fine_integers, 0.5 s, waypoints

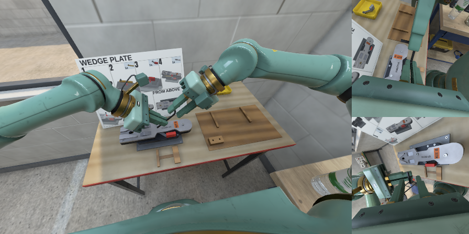R 389 -55 199, -1 71 -71, 1 -71 -71, 30. L 383 -11 164, 1 -70 -71, -100 -1 1, 4. Base. Head -10 52. Camera 151 -13 480, 61 -11 -79, -17 -98 0
38886,-5456,19880,-23550,-196,97,3032,38317,-1088,16440,17782,-17483,7253,443,0,0,0,-1736,9068

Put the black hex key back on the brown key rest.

36946,-15582,23147,-23552,-201,95,3032,34184,-517,11428,19914,-20069,4120,43,19,-7,2,-1720,9042
